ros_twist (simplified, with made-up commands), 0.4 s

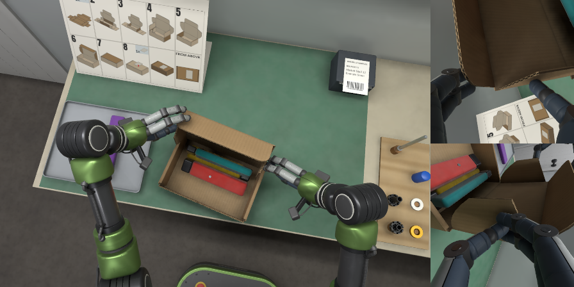R 568 15 965, 40 81 -42, 19 38 91, 0, tips 0 -1 143, 12 1 145, -12 3 145. L 624 260 1004, 56 -74 -37, -17 33 -93, 68, tips 0 43 145, 12 -42 147, -12 -42 146. Base. Camera 391 128 1760, 25 4 -97, 19 -98 1

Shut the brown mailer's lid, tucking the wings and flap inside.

right_twist: {linear: {x: -0.013, y: 0.000, z: -0.007}, angular: {x: 0.00, y: 0.00, z: 0.00}}
right_gripper: {position: 0.000}
right_thumb: {thumb_x: 0.000, thumb_y: 0.000, thumb_z: 0.000}
right_index: {index_x: 0.000, index_y: 0.000, index_z: 0.000}
right_middle: {middle_x: 0.000, middle_y: 0.000, middle_z: 0.000}
left_twist: {linear: {x: -0.022, y: 0.007, z: -0.018}, angular: {x: -0.03, y: -0.10, z: 0.02}}
left_gripper: {position: 0.068}
left_thumb: {thumb_x: 0.000, thumb_y: 0.000, thumb_z: 0.000}
left_index: {index_x: 0.000, index_y: 0.000, index_z: 0.000}
left_middle: {middle_x: 0.000, middle_y: 0.000, middle_z: 0.000}
cmd_vel: {linear: {x: 0.000, y: 0.000}, angular: {z: 0.000}}
